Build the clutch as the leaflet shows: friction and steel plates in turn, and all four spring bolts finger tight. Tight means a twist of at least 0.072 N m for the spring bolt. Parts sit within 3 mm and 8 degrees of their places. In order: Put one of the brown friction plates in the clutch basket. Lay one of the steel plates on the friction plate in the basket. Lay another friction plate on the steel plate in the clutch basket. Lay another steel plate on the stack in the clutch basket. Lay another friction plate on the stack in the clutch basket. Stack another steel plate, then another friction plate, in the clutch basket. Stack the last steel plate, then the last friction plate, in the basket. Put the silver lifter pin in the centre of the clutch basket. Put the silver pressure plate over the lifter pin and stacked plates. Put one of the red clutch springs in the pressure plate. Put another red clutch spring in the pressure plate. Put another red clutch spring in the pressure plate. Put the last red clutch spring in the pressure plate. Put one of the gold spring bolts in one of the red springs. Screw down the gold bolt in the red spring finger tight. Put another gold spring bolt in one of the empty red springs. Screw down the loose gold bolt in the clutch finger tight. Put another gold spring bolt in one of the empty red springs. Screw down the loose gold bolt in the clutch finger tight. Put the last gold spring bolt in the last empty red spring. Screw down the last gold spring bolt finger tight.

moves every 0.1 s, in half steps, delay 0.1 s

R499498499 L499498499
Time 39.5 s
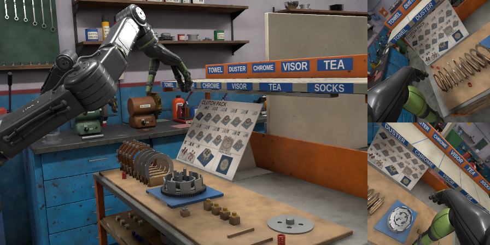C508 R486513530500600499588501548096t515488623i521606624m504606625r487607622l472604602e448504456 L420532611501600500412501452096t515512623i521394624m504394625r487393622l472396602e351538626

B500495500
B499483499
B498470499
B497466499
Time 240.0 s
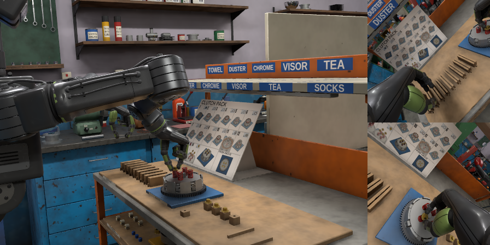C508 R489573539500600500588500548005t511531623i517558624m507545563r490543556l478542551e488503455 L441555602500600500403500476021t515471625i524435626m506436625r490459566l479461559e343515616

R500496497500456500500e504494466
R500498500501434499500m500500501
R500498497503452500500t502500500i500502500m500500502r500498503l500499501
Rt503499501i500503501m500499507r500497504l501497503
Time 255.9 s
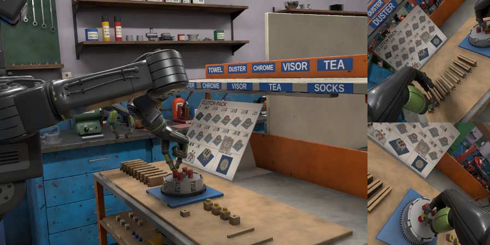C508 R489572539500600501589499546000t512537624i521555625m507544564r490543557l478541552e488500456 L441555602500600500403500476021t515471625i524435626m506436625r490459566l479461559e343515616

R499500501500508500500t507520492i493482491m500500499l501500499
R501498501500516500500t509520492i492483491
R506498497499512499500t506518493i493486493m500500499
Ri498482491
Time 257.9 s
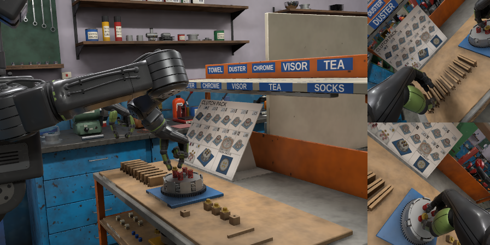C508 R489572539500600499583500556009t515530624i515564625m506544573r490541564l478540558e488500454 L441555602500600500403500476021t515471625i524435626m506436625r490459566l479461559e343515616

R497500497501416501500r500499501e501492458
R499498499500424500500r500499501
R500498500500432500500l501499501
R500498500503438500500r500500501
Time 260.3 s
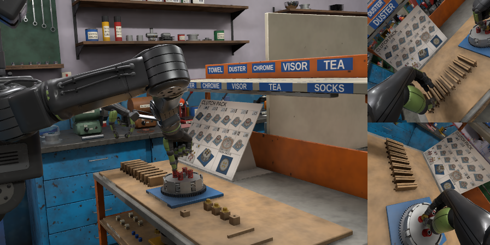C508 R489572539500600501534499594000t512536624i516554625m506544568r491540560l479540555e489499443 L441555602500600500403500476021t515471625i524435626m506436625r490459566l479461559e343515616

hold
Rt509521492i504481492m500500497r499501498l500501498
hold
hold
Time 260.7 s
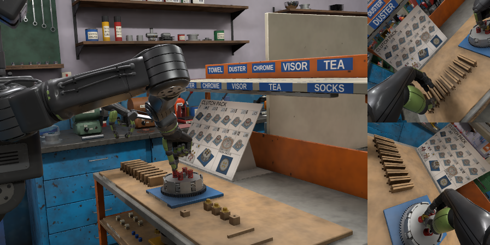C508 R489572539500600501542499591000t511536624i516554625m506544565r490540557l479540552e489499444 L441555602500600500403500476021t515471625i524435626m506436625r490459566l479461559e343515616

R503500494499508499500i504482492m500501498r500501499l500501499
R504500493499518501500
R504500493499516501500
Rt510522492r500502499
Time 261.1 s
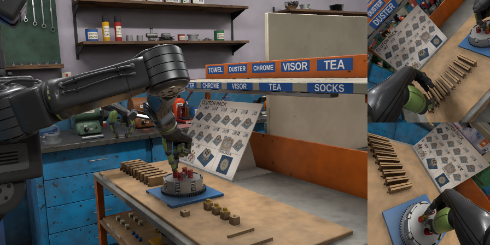C508 R489572539500600501549500587000t511536624i516554625m506545563r490541556l478541551e489499445 L441555602500600500403500476021t515471625i524435626m506436625r490459566l479461559e343515616

hold
hold
Rt509520493i502484493
Rt504509497i501492497
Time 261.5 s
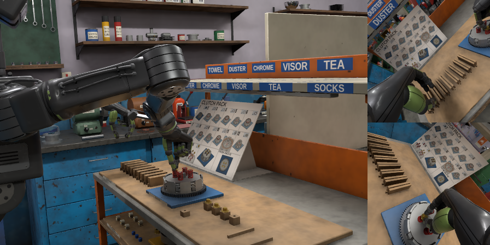C508 R489572539500600500550500587000t513536624i517555625m506545563r490543556l478541551e489499445 L441555602500600500403500476021t515471625i524435626m506436625r490459566l479461559e343515616

R494500497t497499500i500501500
Rt496496500i500503500
Rt497494500i500504500
Rt501494500i500507500m500500502r500499502l500499502
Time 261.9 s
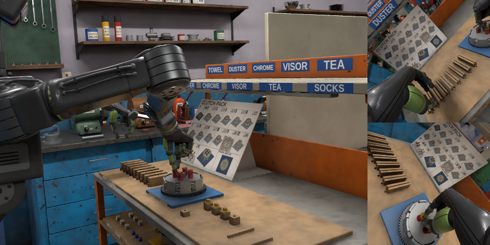C508 R489572539500600500550500586003t511533624i516558625m506545563r490543556l478541551e489499445 L441555602500600500403500476021t515471625i524435626m506436625r490459566l479461559e343515616

Rt502497500i499507500m500499507r500498506l500498505
Rt503499500i499506500m500499505r500499504l500499504
Ri499502500m500499507r500497504
Ri499499500r500498504l501500502
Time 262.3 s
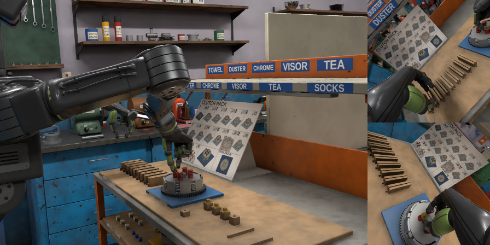C508 R489573539500600500550500587009t514530624i515565625m506544569r490541561l478540555e489499445 L441555602500600500403500476021t515471625i524435626m506436625r490459566l479461559e343515616

R500496497i500498500m500500505
R502482493m500500502l500500502
R505466487500498500500m500500502r500501502l500500502
R521476464500490500500
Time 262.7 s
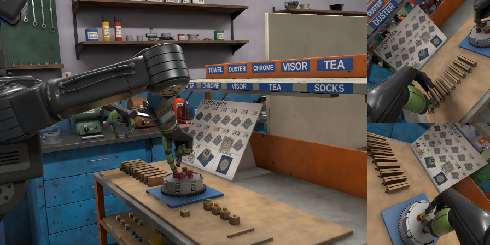C508 R490570538500600500550500587008t514530624i515563625m506543573r490539564l478540557e488498445 L441555602500600500403500476021t515471625i524435626m506436625r490459566l479461559e343515616

R538498433501482499500e497502428
R550514413500476500500l500499501e495512414
R554518409500476500500e491518412
R553518411500476500500
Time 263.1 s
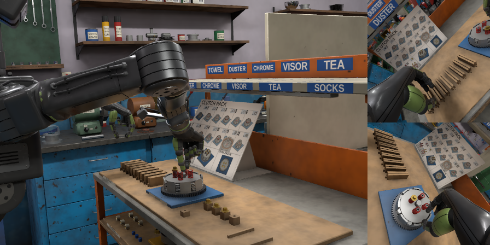C508 R500571521500600500535500594008t514530624i515563625m507543574r490540566l478539559e487499425 L441555602500600500403500476021t515471625i524435626m506436625r490459566l479461559e343515616

R550516413500474500500
R552518412500474500500
R553518411500476500500
R552518412500476500500
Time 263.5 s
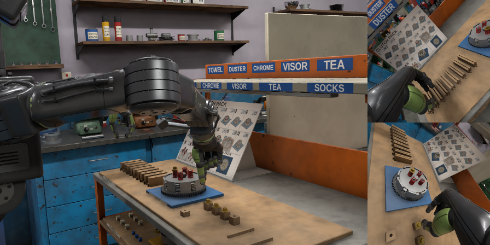C508 R511575504500600500520500598008t514530624i515563625m507543574r490540566l478539559e484505413 L441555602500600500403500476021t515471625i524435626m506436625r490459566l479461559e343515616

R550518413500474500500
R540522432500480500500e491524479
R527526455499486499500e499514496
R512520478499492499500
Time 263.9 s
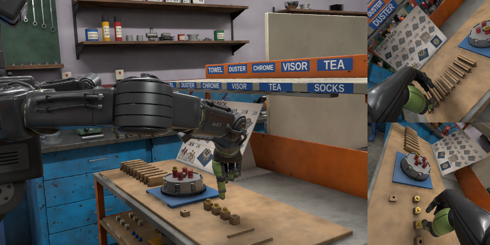C508 R521580488500600501504499600008t514530624i515563625m507543574r490540566l478539559e481513404 L441554602500600500403500476021t515471625i524435626m506436625r490459566l479461559e343515616

R502508493
hold
hold
hold
hold
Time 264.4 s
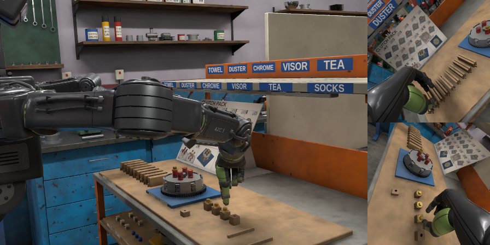C508 R522582486500600500502500600008t514530624i515563625m507543574r490540566l478539559e481514404 L441555602500600500403500476021t515471625i524435626m506436625r490459566l479461559e343515616

R499498501
R499496501
hold
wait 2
R499510499
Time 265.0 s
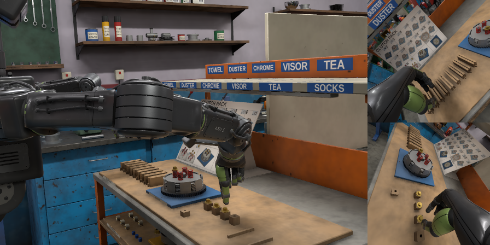C508 R522582487500600500502500600008t514530624i515563625m507543574r490540566l478539559e481514404 L441555602500600500403500476021t515471625i524435626m506436625r490459566l479461559e343515616

R499522499
R499526499
R499522499
R496512498
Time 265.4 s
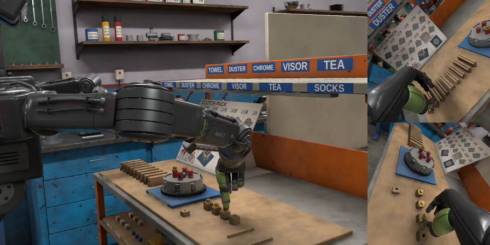C508 R522586487500600500502500600008t514530624i515563625m507543574r490540566l478539559e481516405 L441555602500600500403500476021t515471625i524435626m506436625r490459566l479461559e343515616

hold
R499498499
hold
Rt500504500i500496500
hold
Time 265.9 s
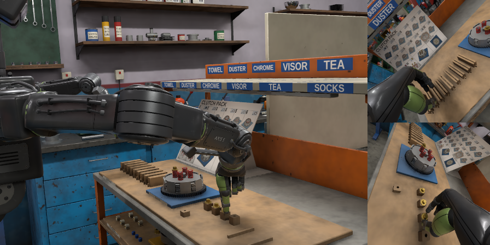C508 R522587486500600500502500600008t514530624i515563625m507543574r490540566l478539559e481517405 L441555602500600500403500476021t515471625i524435626m506436625r490459566l479461559e343515616

Rt500504500i500496500
Rt500504500i500496500
Ri500496500
Rt501499500i501495500
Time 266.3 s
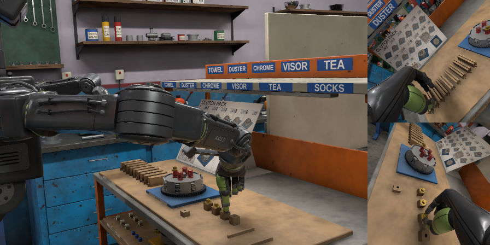C508 R522587487500600500502500600002t515534624i516559626m506543574r490540566l478539559e481517405 L441555602500600500403500476021t515471625i524435626m506436625r490459566l479461559e343515616

Rt501501500i501496500
Rt501506498i501495498m500500499l501500499
Rt501510497i501494497m500500497r500500497l501500497
hold
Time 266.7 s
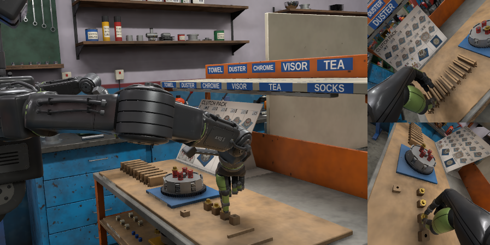C508 R522587487500600500502500600000t515535624i516556626m506543574r490540565l479539559e481517405 L441555602500600500403500476021t515471625i524435626m506436625r490459566l479461559e343515616

Ri501493498m500500497r500500497l501500497
R499496499m500500497r500500497l501501498
R499484499m500500497l500500498
R497466500m500500497r500500497l500500498
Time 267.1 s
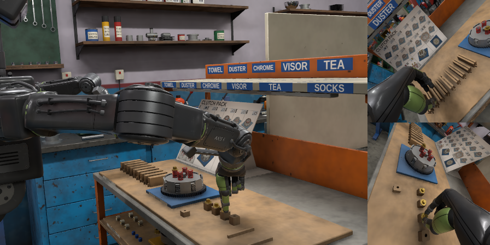C508 R522587486500600500502500600000t515536624i516557626m507544570r491540562l479539556e481517405 L441555602500600500403500476021t515471625i524435626m506436625r490459566l479461559e343515616

R497450503500496500500
R494442511500492500500t500507498m500500497r499501498l500501498e501478504
R481450541500476500500e513482529
R467462570500458500500e528486561
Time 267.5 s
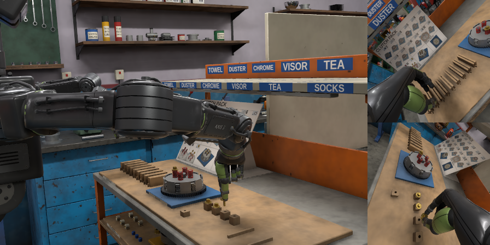C508 R521577488500600500497500600000t515536624i516556626m507544566r490540559l479540553e482512406 L441554602500600500403500476021t515471625i524435626m506436625r490459566l479461559e343514616

R461472584500450500500m500501499r500501499l500501499
R461472584500448500500
R458476584500448500500
R461476584500448500500e520500599
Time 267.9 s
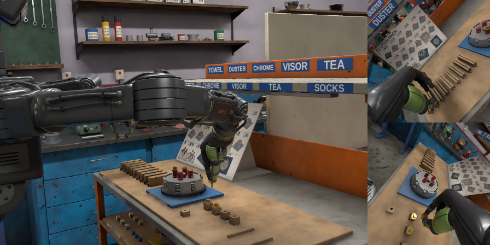C508 R513571507500600500460500591000t514536624i516556626m507545565r490541558l478541552e489512425 L441555602500600500403500476021t515471625i524435626m506436625r490459566l479461559e343515616

R461476584500446500500e514496611
R460476585500448500500e506496616
R458476584500448500500e497502622
R460474583500448500500e484498626
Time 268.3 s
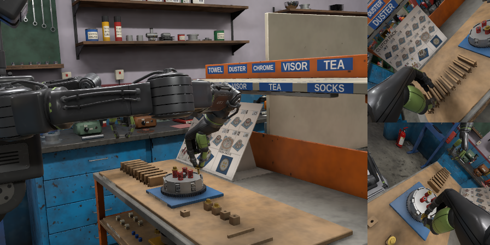C508 R505567524500600500430500572000t514536624i516556626m507545565r490541558l478541552e490511443 L441555602500600500403500476021t515471625i524435626m506436625r490459566l479461559e343515616

R464482576500452500500t502507498r500501500
R467492567500458500500
R479512542500474500500
R490526515501488499500
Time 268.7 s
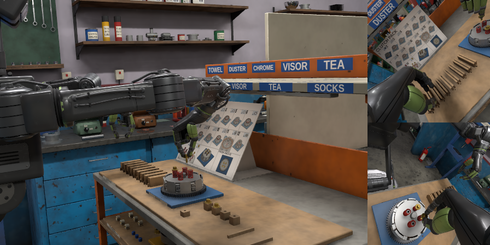C508 R497563541499600500409500541000t515536624i516556626m507545565r490542557l478541552e485512470 L441555602500600500403500476021t515471625i524435626m506436625r490459566l479461559e343515616

R497520500501496499500
hold
hold
hold
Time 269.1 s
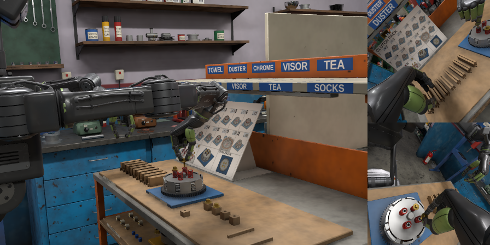C508 R496567544500600500407500536000t515536624i516556626m507545565r490542558l478541552e484514474 L441555602500600500403500476021t515471625i524435626m506436625r490459566l479461559e343515616

hold
hold
R500498494
hold
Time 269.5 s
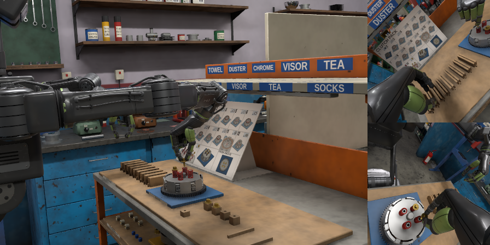C508 R496567544500600500407500536000t515536624i516556626m507545565r490542558l478541552e484514474 L441555602500600500403500476021t515471625i524435626m506436625r490459566l479461559e343515616

hold
R499498496
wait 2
R497502494
R497504494
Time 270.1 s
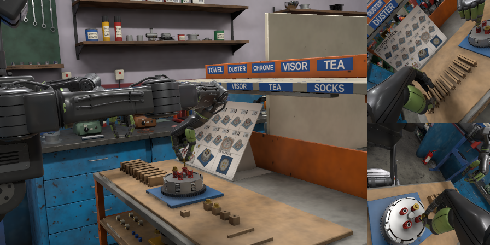C508 R497567544500600500407500536000t515536624i516556626m507545565r490542558l478541552e484514474 L441555602500600500403500476021t515471625i524435626m506436625r490459566l479461559e343515616

R497506497
R497504497
R497504497
R499504496
